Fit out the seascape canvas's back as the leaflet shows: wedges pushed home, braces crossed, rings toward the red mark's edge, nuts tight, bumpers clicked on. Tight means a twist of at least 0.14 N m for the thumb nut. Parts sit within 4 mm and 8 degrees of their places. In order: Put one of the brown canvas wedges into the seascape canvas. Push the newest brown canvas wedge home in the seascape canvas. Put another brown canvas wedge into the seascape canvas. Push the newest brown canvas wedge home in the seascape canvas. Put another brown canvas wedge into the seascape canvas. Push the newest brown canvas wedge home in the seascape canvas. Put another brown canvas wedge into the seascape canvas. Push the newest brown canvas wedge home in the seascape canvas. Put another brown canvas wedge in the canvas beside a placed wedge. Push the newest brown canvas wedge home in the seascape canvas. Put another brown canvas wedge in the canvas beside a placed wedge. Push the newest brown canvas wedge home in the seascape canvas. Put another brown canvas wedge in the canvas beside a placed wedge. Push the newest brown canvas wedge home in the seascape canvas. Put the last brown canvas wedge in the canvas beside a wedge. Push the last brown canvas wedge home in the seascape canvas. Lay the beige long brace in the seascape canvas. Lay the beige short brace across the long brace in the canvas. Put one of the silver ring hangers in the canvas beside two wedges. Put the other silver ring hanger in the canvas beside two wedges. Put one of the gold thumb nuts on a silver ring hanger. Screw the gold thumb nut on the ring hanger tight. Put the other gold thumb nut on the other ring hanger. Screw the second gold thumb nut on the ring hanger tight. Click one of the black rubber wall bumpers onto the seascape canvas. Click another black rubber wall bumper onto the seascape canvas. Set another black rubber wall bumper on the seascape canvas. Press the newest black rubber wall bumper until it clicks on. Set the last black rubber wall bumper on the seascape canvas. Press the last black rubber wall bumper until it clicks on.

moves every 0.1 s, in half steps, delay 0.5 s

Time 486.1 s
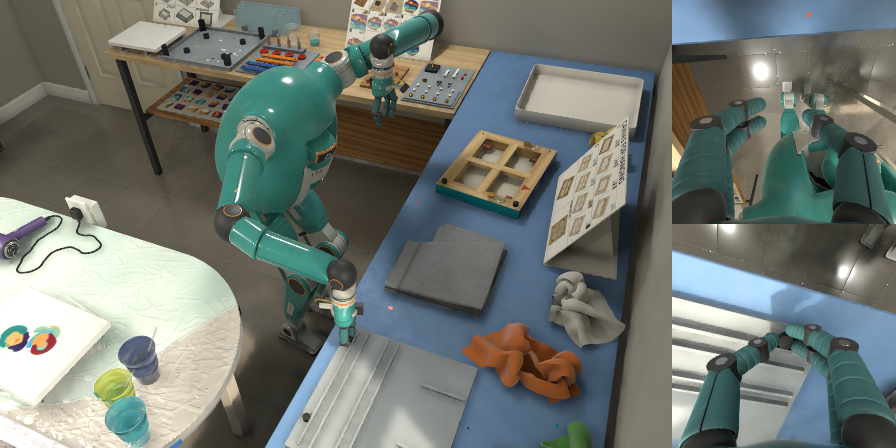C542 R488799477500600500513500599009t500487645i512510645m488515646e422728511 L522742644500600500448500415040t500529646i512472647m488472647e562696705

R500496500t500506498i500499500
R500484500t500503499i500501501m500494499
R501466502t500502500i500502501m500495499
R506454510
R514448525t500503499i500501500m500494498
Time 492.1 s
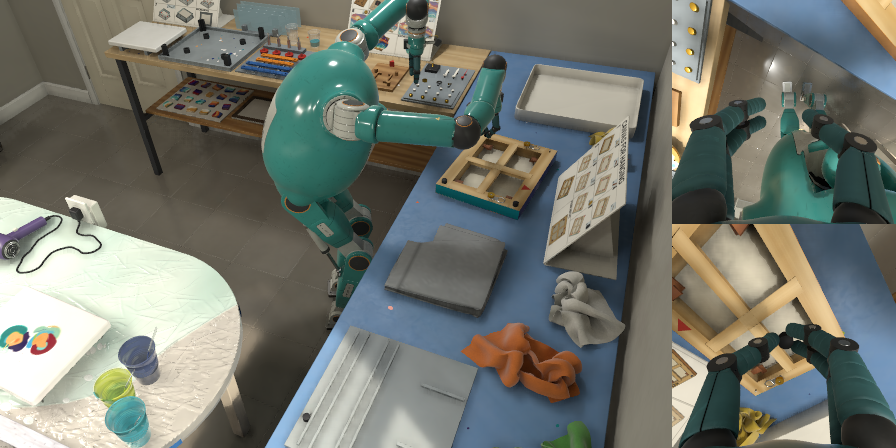C542 R607771660500600501457500590009t500486645i512510645m488515647e574726592 L553742708500600500497500400040t500529646i512472647m488472647e558697782

R510536552t500507498
R506528535t500506498
R501518520t500502499i500501501m500493498
R501510507i500502501
R501504502
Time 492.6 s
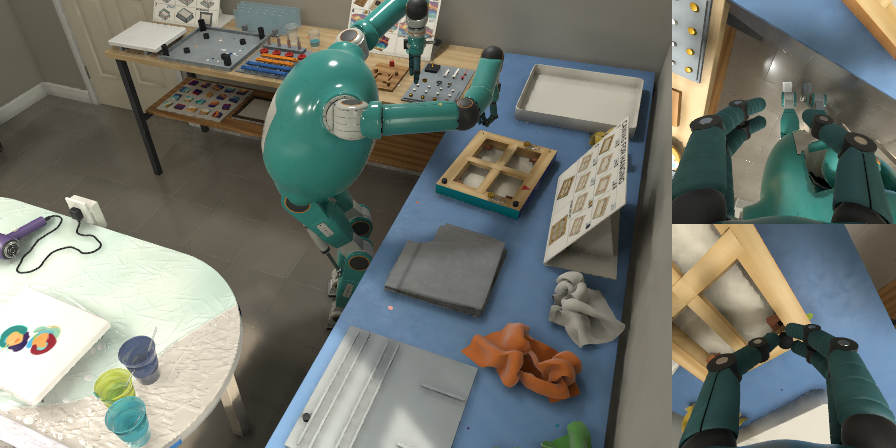C542 R610777685500600500455500590008t500486645i512509645m488515647e578727617 L553742708500600500497500400040t500529646i512472647m488472647e558696782

Rt500504499m500494498
hold
hold
R499508498503500500500
R499516498507498502500
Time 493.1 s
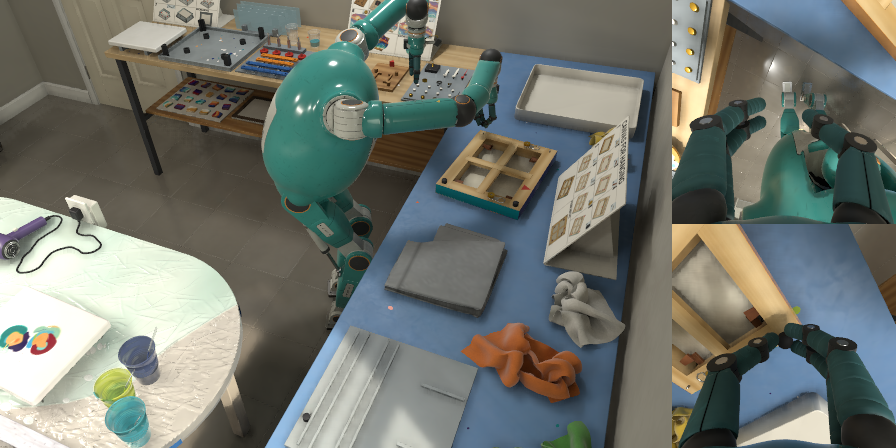C542 R611783692500600500456500590009t500486645i512509645m488514647e577730626 L553742708500600500497500400040t500529646i512472647m488472647e558696782

R499524498510498502500
R499526498508500501500
R500520500504500502500
R501510502
hold
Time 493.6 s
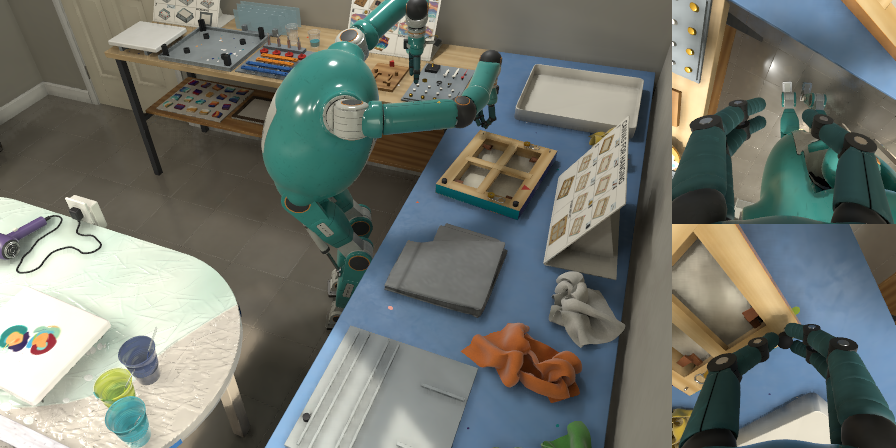C542 R611784692500600502455499589009t500486646i512509645m488514647e577730626 L553742708500600500497500400040t500529646i512472647m488472647e558696782

R498502501
hold
hold
R501500502497500500500
R503502500494500500500
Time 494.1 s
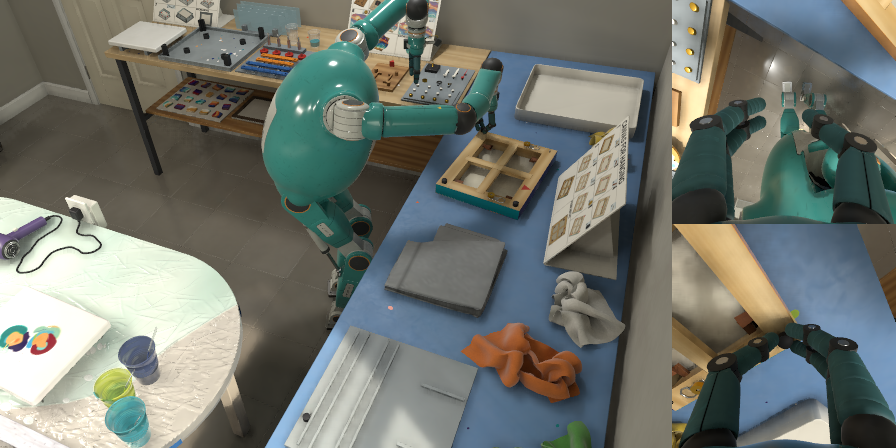C542 R611788692498600506455494589009t500486646i512509645m488514647e577734623 L553742708500600500497500400040t500529646i512472647m488472647e558697782

R503504500493500501500
R504504502494500502500
R503504503
R501504502
R500504500499500498500
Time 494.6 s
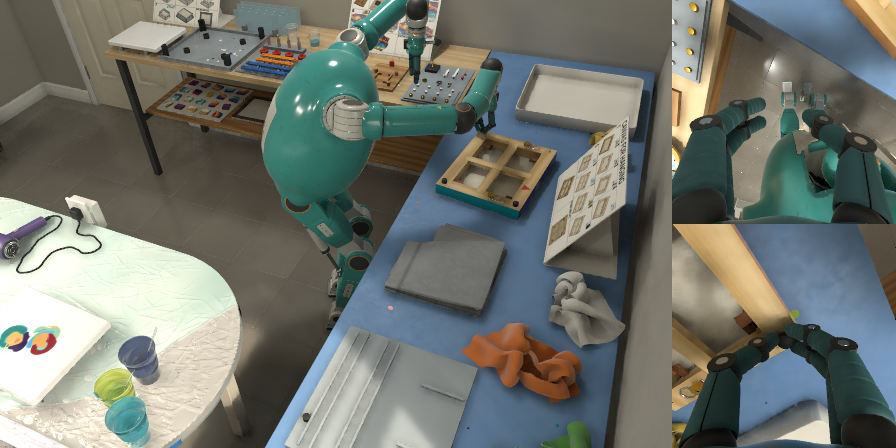C542 R611789693499600505455495589009t500486646i512509645m488514647e577734623 L553742708500600500497500400040t500529646i512472647m488472647e558697782

R500504500
R500504500
hold
hold
hold
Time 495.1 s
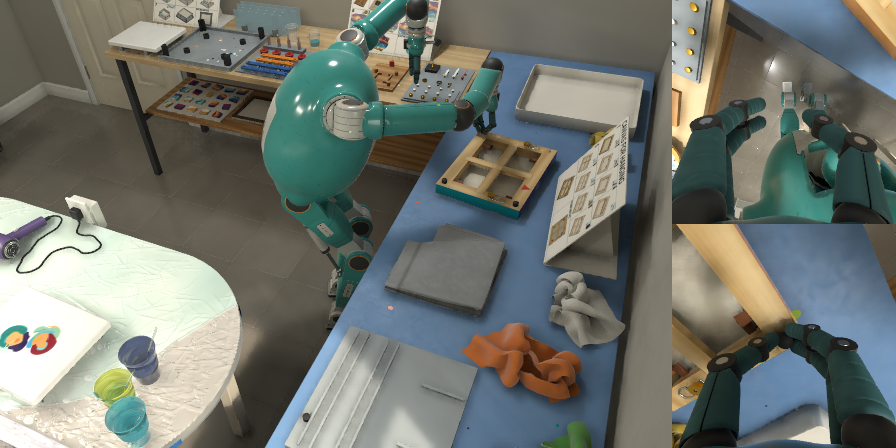C542 R612790693498600501455498589009t500486646i512509645m488514647e577734627 L553742708500600500497500400040t500529646i512472647m488472647e558697782

hold
Rt500502499m500497499
Rt500499500m500499500
Rt500498500i500502500m500501500
Rt500497500i500503500m500503500
Rt500497500i500505500m500504500
Rt500497500
Ri500504501m500501500
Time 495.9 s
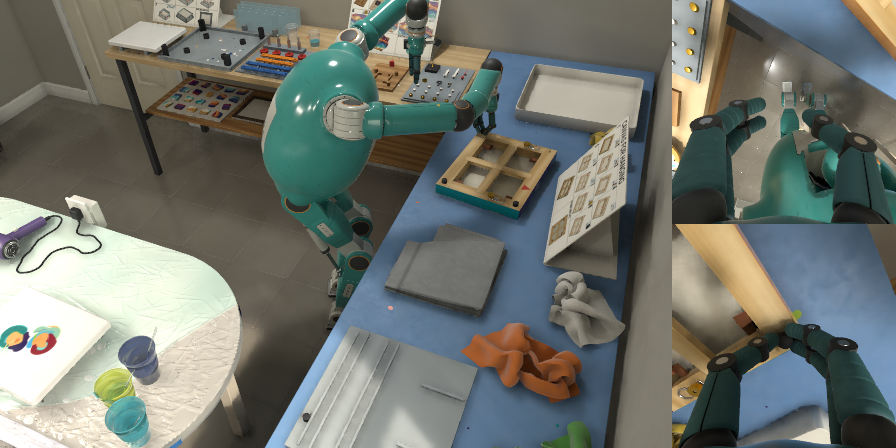C542 R612791693498600501455498589009t500486646i512509645m488514647e577734627 L553742708500600500497500400040t500529646i512472647m488472647e558697782

Ri500504501
hold
hold
R500498500
R500494500
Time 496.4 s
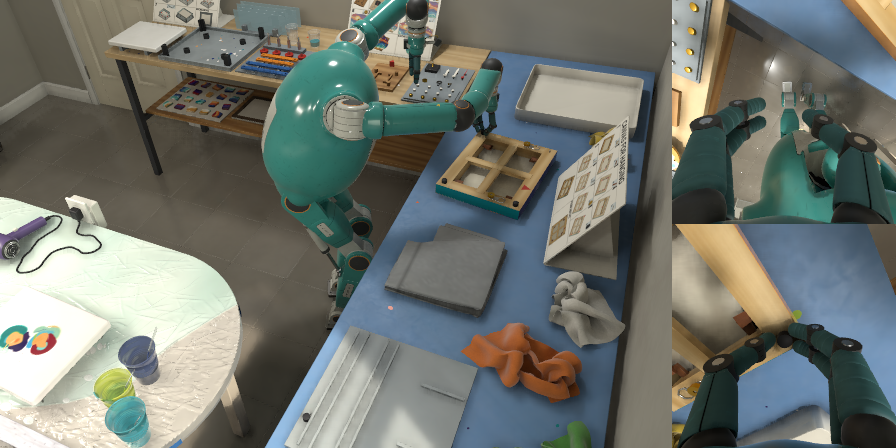C542 R612791693498600501455498589017t500481646i512513645m488518647e577734627 L553742708500600500497500400040t500529646i512472647m488472647e558697782

R498486501
R498480504
R496482511
R493490522502500499500
R492498525
R496504520500500497500
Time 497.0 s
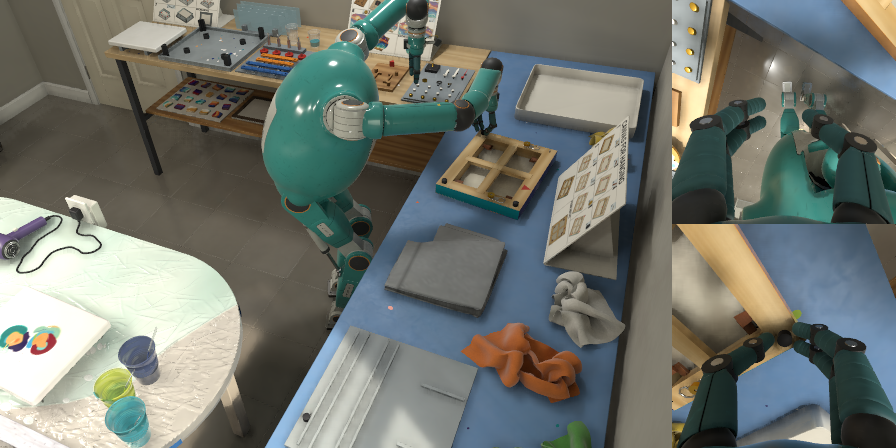C542 R612790693498600501455498589020t500480646i512517646m488518647e577734627 L553742708500600500497500400040t500529646i512472647m488472647e558697782

R498508510
R498510504
R498510501
hold
R500506500
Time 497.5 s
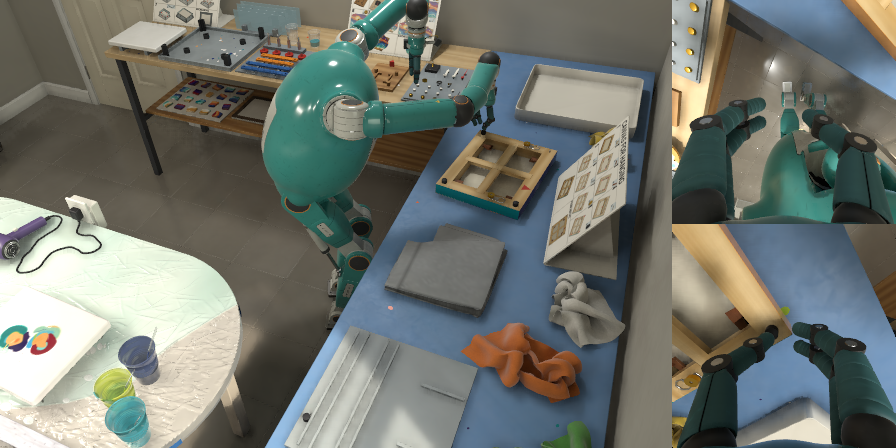C542 R610787697499600502455498589020t500480646i512517646m488518647e577732630 L553742708500600500497500400040t500529646i512472647m488472647e558697782

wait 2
R499494498
R499482496501498502500
R499468483500492500500
R499462464500482500500
R496466440500470500500
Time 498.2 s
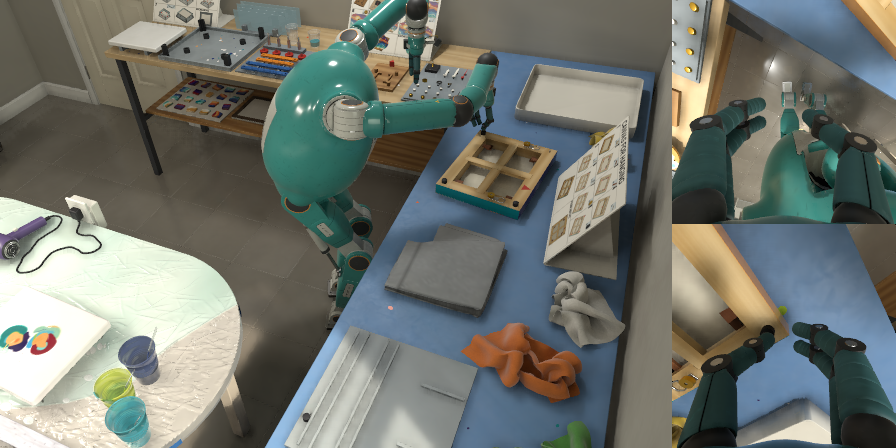C542 R610788698500600501455499589020t500481645i512517646m488518647e576733631 L553742708500600500497500400040t500529646i512472647m488472647e558697782

R496474419501462502500
R496482406501456502500
R495488399498452501500
R493492396498450501500
R494492397500450503500
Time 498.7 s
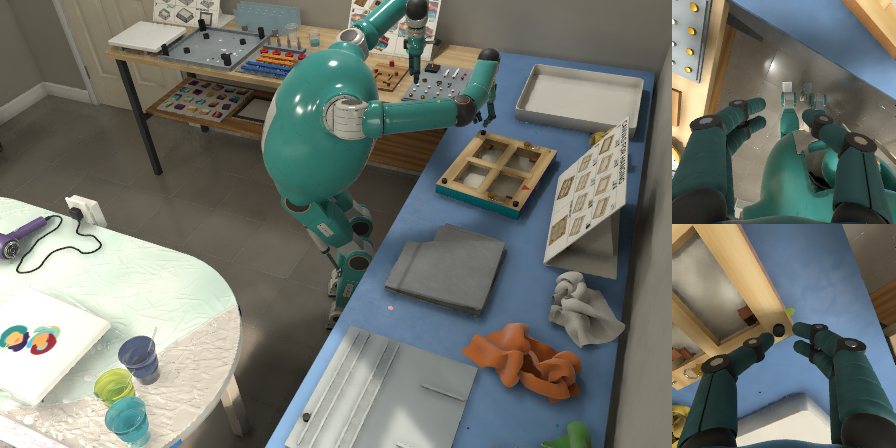C542 R610781692500600502446499584020t500480646i512517646m488518647e577730626 L553742708500600500497500400040t500529646i512472647m488472647e558697782

R495492396500450503500
R494492397498450501500
R494492397500450500500
R494492395500450500500
R494492395498448501500
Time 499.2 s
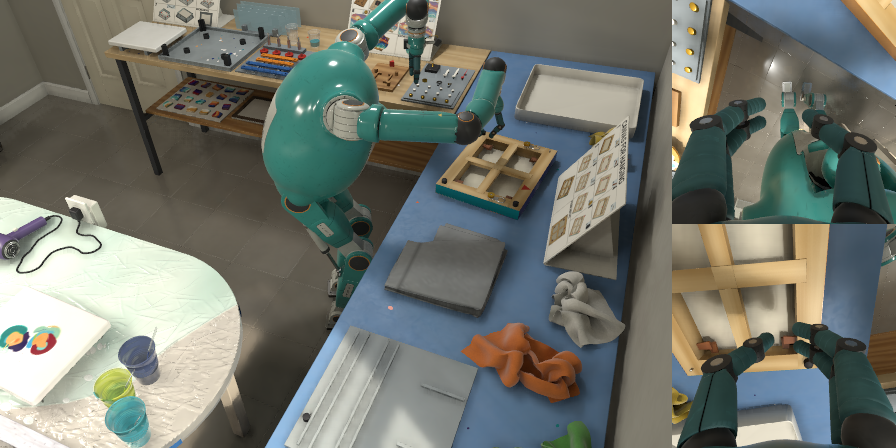C542 R608777665500600502415499553020t500480646i512517646m488518647e576728601 L553742708500600500497500400040t500529646i512472647m488472647e558697782

R495490396498448501500
R494490397501450502500
R493492396501450502500
R494492395500450500500
R495492396500448500500
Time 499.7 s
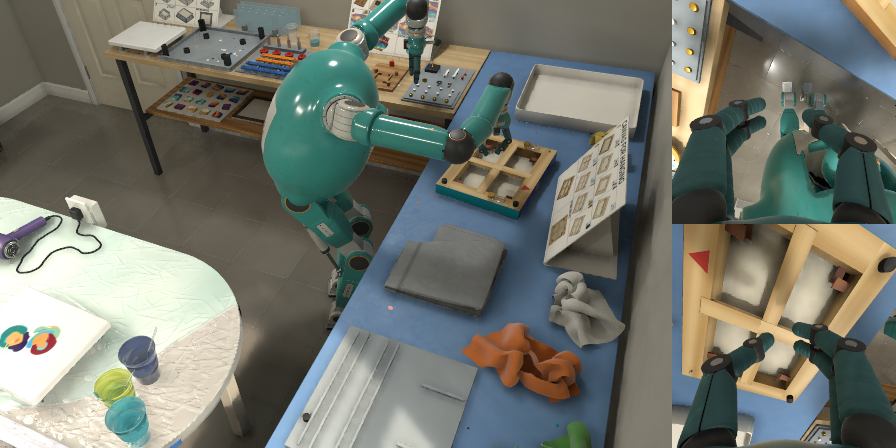C542 R607775636500600501400499507020t500480646i512517646m488518647e567727576 L553742708500600500497500400040t500529646i512472647m488472647e558697782

R494490397500448500500
R494492397500450500500
R496492409500456500500
R496494425500462500500
R497496444500472500500
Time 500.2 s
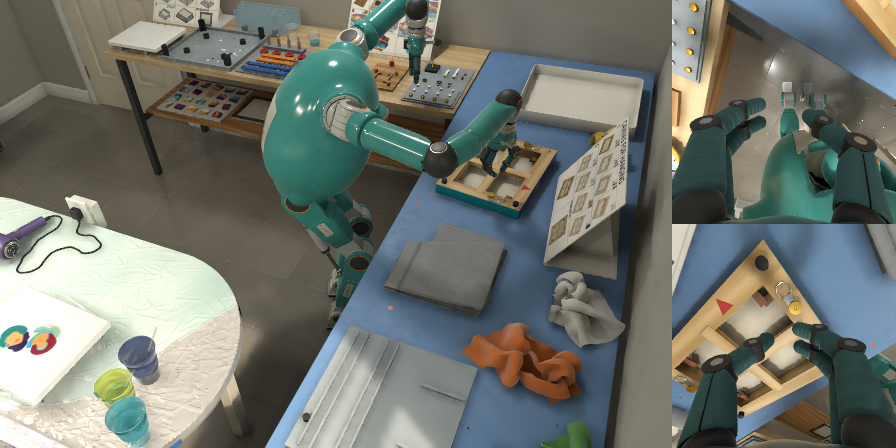C542 R606772607499600501408500460020t500480646i512517646m488518647e553724558 L553742708500600500497500400040t500529646i512472647m488472647e558697782

R497498466500482500500
R499498483
hold
hold
hold
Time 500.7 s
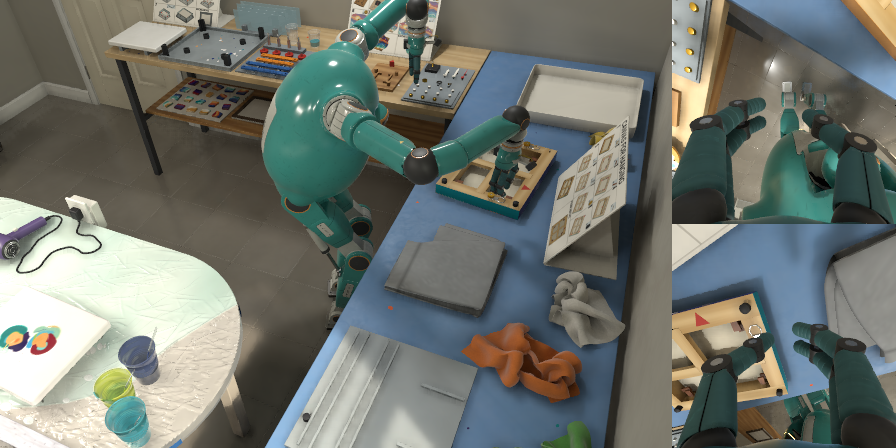C542 R605770582499600501433500426020t500480646i512517646m488518647e540721548 L553742708500600500497500400040t500529646i512472647m488472647e558697782

B500499498
B500496493
B501491486
B502486478
R502502496500500500500 B502482470
B502478464
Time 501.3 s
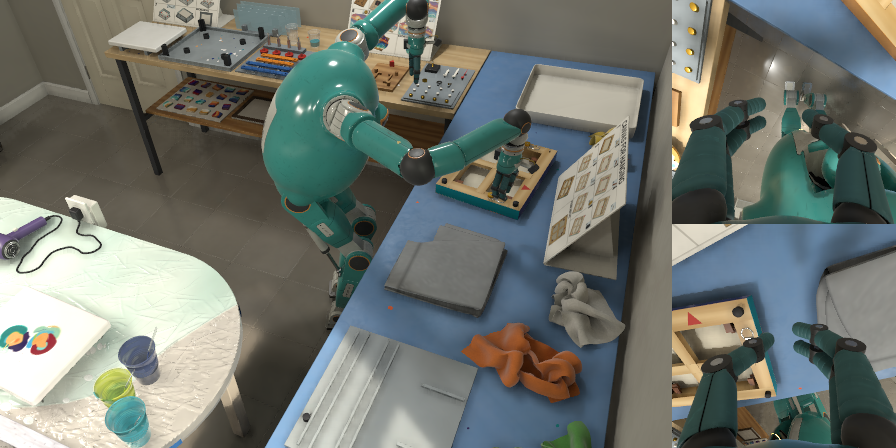C542 R604770579499600501437500423020t500480646i512517646m488518647e538720547 L553742708500600500497500400040t500529646i512472647m488472647e558697782

B502475458
B502472453
B503469449
B503467445
B503465441
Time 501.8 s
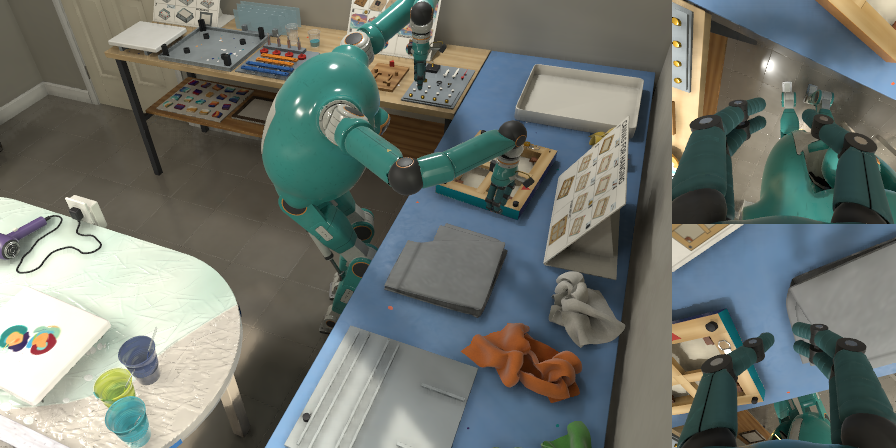C542 R597770562499600500431500428020t500480646i512517646m488518647e530720538 L556742695500600500489500401040t500529646i512472647m488472647e565697770

B502464440
B502463439
B503463439
B503464440
B503465442
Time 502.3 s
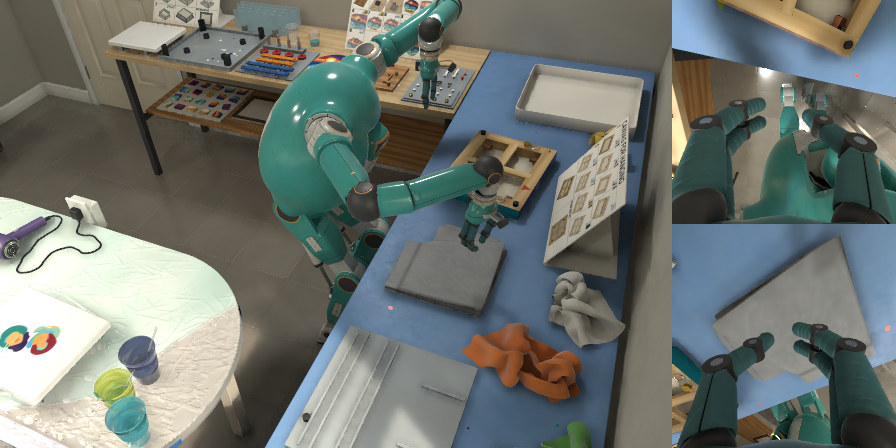C542 R573770525499600500418500443020t500480646i512517646m488518647e503720515 L559742663500600500470500405040t500529646i512472647m488472647e582697736

B503466444
B502468448
B502472453
B502475458
B502479464
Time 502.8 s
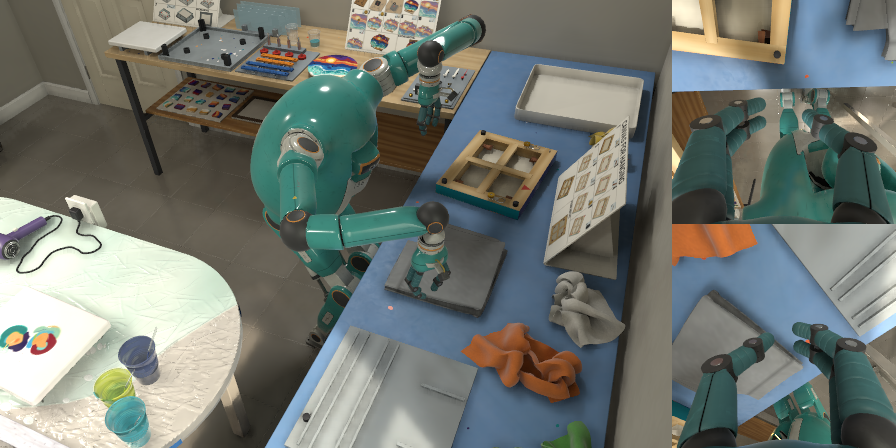C542 R535770486500600501407500463020t500480646i512517646m488518647e465720493 L553742624500600500449500414040t500529646i512472647m488472647e593697690

B502482470
B502486477
B501491485
B500496493
hold
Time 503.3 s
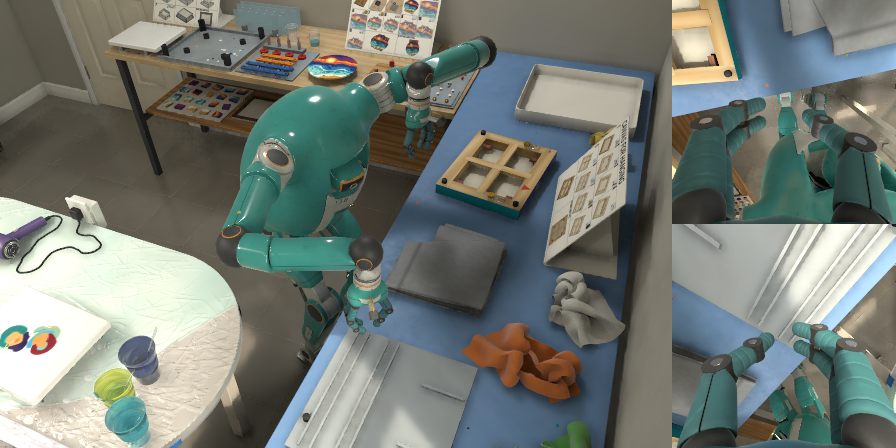C542 R499770463500600501402500481020t500480646i512517646m488518647e430720482 L543742596500600500434500425040t500529646i512472647m488472647e594697651

hold
hold
hold
hold
hold
